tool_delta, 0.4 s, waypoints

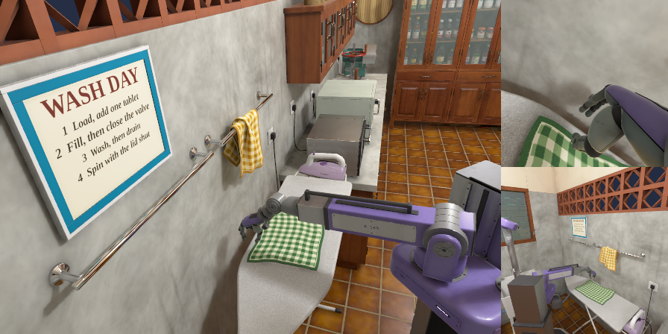R -82 932 1083, -5 100 2, -92 -6 38, 40, tips 15 20 122, 24 75 123, 6 76 123, -8 31 78, -18 32 70. Camera 1879, -4 48 88, 100 9 0

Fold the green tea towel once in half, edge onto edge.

R545495501500500497501t500500500i500501499r500500499l500500500
